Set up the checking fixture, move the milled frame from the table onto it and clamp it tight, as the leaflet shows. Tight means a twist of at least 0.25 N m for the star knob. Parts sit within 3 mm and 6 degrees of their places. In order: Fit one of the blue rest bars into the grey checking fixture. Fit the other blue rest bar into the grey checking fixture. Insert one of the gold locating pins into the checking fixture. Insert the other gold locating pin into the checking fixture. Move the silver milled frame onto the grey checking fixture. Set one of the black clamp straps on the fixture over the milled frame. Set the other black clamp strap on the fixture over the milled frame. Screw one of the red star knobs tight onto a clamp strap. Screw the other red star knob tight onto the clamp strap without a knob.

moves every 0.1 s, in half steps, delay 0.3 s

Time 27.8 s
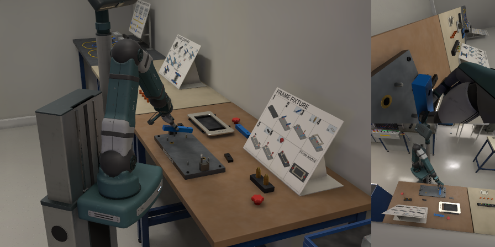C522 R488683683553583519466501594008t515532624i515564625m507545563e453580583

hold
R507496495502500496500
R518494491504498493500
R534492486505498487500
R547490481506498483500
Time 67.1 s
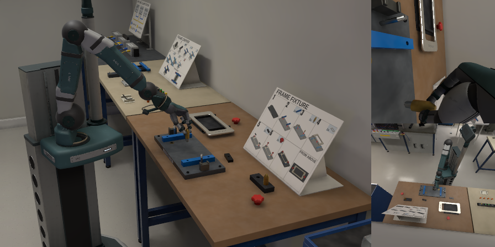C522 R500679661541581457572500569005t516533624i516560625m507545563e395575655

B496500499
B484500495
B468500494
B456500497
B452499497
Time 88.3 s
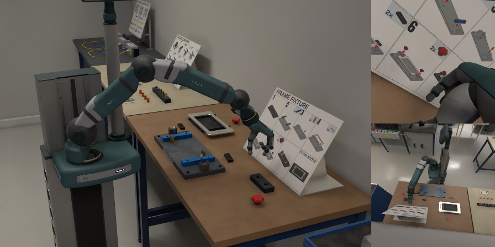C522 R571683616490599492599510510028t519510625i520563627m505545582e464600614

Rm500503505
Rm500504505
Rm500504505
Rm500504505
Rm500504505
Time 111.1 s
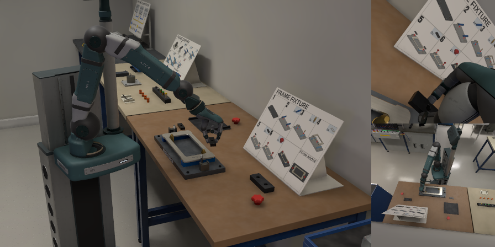C522 R520676625501600494600499503008t515530624i516562625m506545562e417576628

R488502487
R496500494
hold
hold
hold
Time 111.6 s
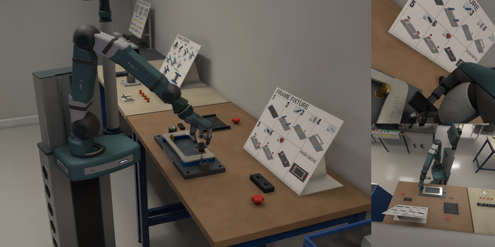C522 R514676620500600494600499497008t515530624i516562625m506545562e412575628

hold
R500506500t501512497i502489497
R500512500499498502500t501511497i502490497
R502520501t500510497i501491497
R502526501t501509498
R500526500i501492498
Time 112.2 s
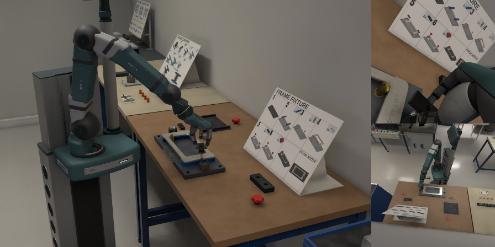C522 R515678619499600493600500498009t515530624i516562625m506545562e413575628

R500522500
R501520498
R500518500t500508498
R500512500
R498506499498498499500
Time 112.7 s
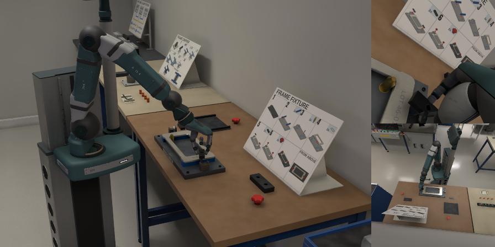C522 R515685619499600493600501498009t515530624i516563626m506545562e418576627

R500502500496494500500
R499500502493490501500
R498500504489484499500
R498500504486478497500
R498498504483476498500
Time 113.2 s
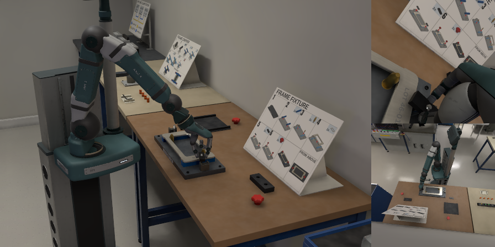C522 R515687619500599490600501502009t515530624i516563626m506545562e420576627

R500498504481476497500
R498500504482476495500
R498500504482476495500
R498500504485480495500
R499500502490486497500
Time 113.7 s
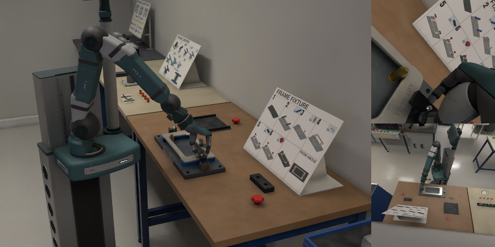C522 R515687620507596474596500526009t515530624i516563626m506545562e419576628

R499500502495494497500
R500500500498498499500
hold
hold
hold
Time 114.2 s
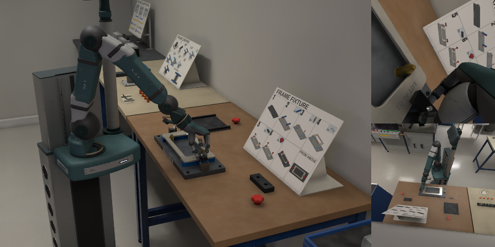C522 R515687620512594468594500535009t515530624i516562626m506545562e418576628

hold
Rt502507498
R500502500
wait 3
R500502500
R500504500
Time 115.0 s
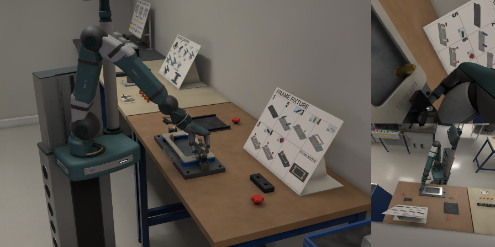C522 R515687620512594468594500535009t516530624i516562626m506545562e419576628

R498508499
R498512499
R500510500
R500506500t500508498
hold
R500502500
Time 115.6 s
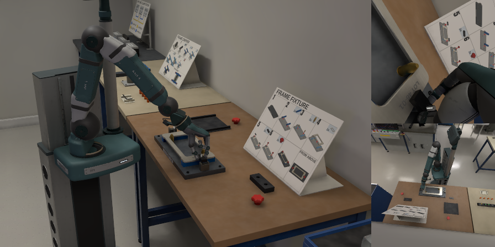C522 R515689620512594468594500535009t516530624i516562626m506545562e420576628

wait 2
Rt500506498i500494498
Rt500502500i500498500
Rt500499500i500501500
Rt500497500i500503500
Rt500495500i500505500
Rt500491500i500510500m500499505
Rt500495500i500507500m500498507
Rm500500506
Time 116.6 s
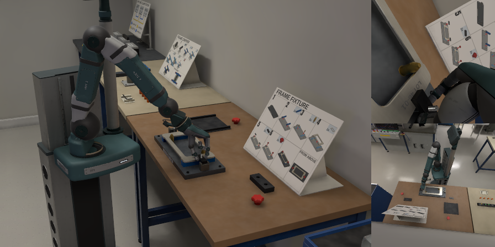C522 R515690620512594468594500535015t515525624i515566626m506545562e421576628

Rm500500506
Rm500500505
Rm500499504
R500494500m500500502
R500486500m500500501
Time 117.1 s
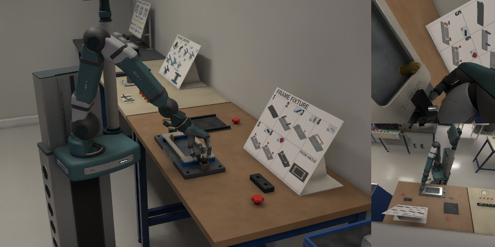C522 R515690620512594468594500535021t515521624i515572626m506544572e421576628

R501476503502502501500m500500501
R508468506504504500500
R522468518513510500500
R536474531521518502500
R553484547530526504500
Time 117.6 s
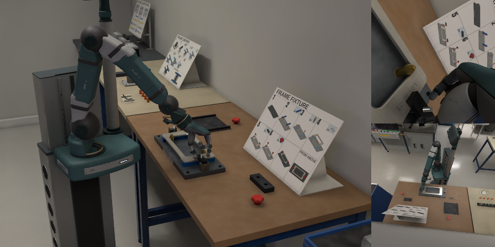C522 R516684621511595470595499532021t515521624i515572626m506543574e418576628

R563496556537532503500
R568510561538536504500
R564522559536534505500
R553532551530530504500
R540538540524524501500
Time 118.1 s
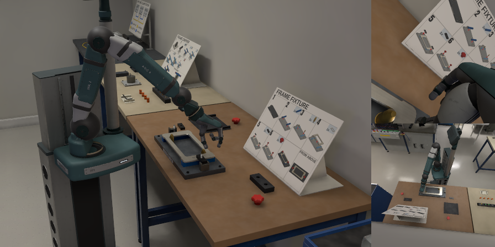C522 R531683635503600498600497504021t515521624i515572626m506543574e428578629

R527534527515516501500
R514524516509508500500
R505514507
hold
hold
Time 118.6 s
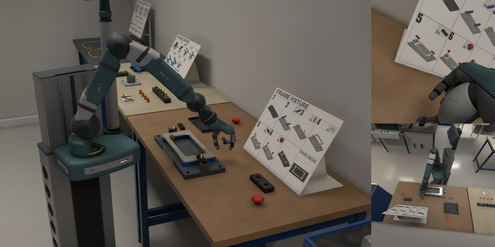C522 R539691644502599514599500488021t515521624i515572626m506543574e441583632

hold
B497500504
B488500516
B475499532
R497498505 B464498548
R497498505 B455498559
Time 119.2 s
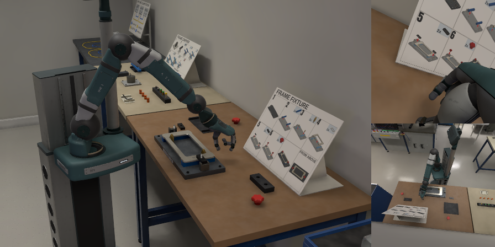C522 R539692648501599515599500490021t515521624i515572626m506543574e440584634

B449497564
B446497569
B449497566
B453497560
B461498549
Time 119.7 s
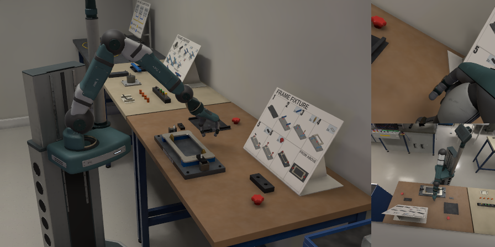C522 R520691693499599514600500509021t515521624i515572626m506543574e425584663

B473499533
R502500496 B486499517
hold
R504500497
hold
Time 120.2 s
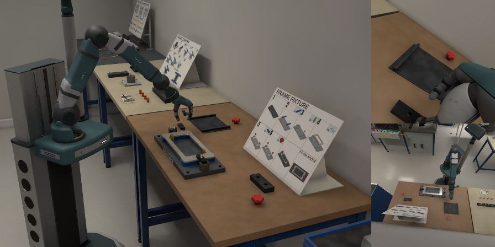C522 R495691731496599514596500527021t515521624i515572626m506543574e409584681

hold
hold
R500506500
R497516501
R496526503
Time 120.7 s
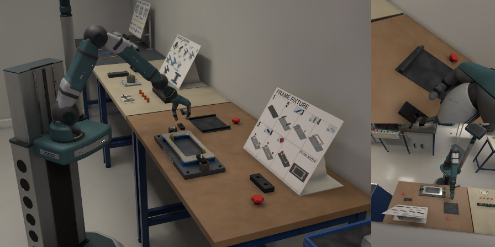C522 R495691730496599514596500527021t515521624i515572626m506543574e409584681

R496534503
R497534501502502501500
R497530501
R500520500
R500512500
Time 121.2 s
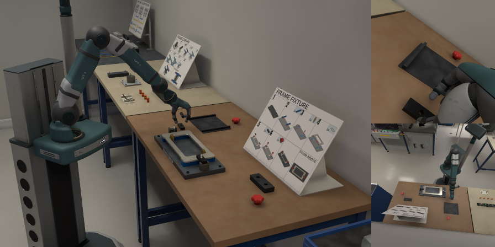C522 R495698731496599514596500527021t515521624i515572626m506543574e413586683

hold
hold
hold
Rt500505500i500494500
hold
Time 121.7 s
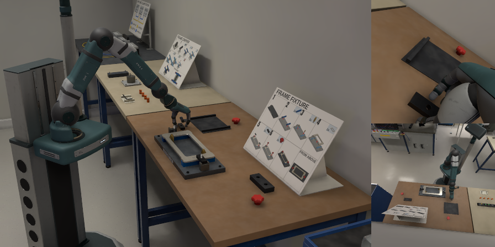C522 R494701731496599515596500527021t515522624i515572626m506543574e415587684

Ri500493500
Rt500504500i500493499
Rt500504500i500493499
Ri500494500
Rt500504500i500501500
Rt500503499i500497499
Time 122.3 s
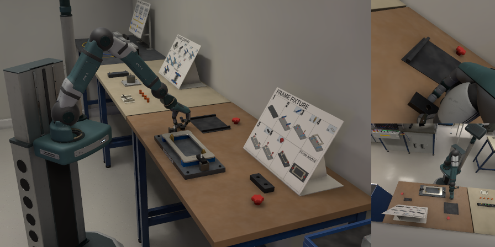C522 R494701731496599515596500527011t516527624i515563625m506543574e415587684

Rt500508498i501493497m500500497
Rt501512496i502487496
R500496500m500500497
R500490500t501512497m500500497
R499474497m500500497
R498456495m500500497
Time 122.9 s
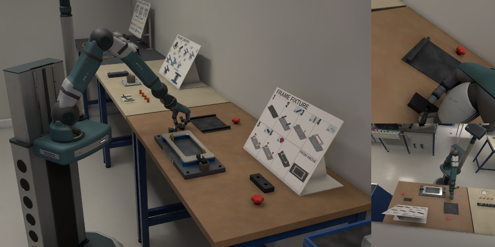C522 R494701731496599515596500527008t516529624i516561625m506544571e415587684

R496438485500502500500m500500497
R496420473500504500500
R490418457500508500500m500500497
R487428437500512500500
R483448418500516500500i502488496m500500497
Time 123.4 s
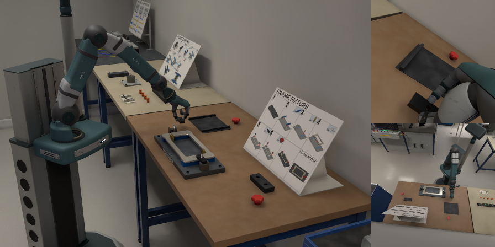C522 R494685727497599515597500524008t516529624i516561625m507544567e406582679

R481470401499518502500
R480488398499520502500
R481500403500520500500m500501499
R487506419500518500500
R491506442499512502500
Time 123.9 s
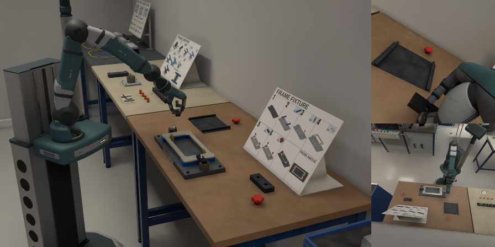C522 R489676704499599516600500508008t516529624i516561625m507544564e391576669

R496504467499506502500
R499502484
hold
hold
R501500498500500500500
